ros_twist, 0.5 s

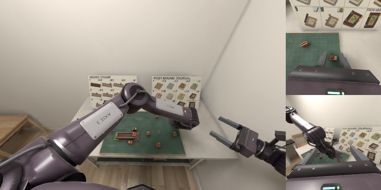R 467 -234 1075, 50 86 -8, 86 -51 -5, 110. L 595 -73 871, 60 12 -79, 18 -98 -1, 40. Base. Camera 136 23 1474, 72 23 -66, 30 -95 0

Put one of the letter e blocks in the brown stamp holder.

right_twist: {linear: {x: 0.000, y: 0.000, z: 0.000}, angular: {x: 0.00, y: 0.00, z: 0.00}}
right_gripper: {position: 0.110}
left_twist: {linear: {x: -0.001, y: -0.001, z: -0.007}, angular: {x: -0.01, y: 0.00, z: -0.01}}
left_gripper: {position: 0.040}
cmd_vel: {linear: {x: 0.000, y: 0.000}, angular: {z: 0.000}}
